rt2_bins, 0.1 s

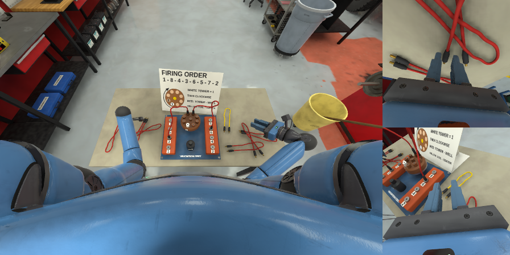R 432 -349 220, 66 61 -44, 68 -73 0, 23. L 463 427 38, -6 27 -96, -97 -23 0, 23. Base. Head 0 63. Camera 94 0 832, 45 0 -89, 0 -100 0

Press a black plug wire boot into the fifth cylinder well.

0 128 128 128 128 128 128 193 128 129 124 128 128 128 192 128 128 128 128 128
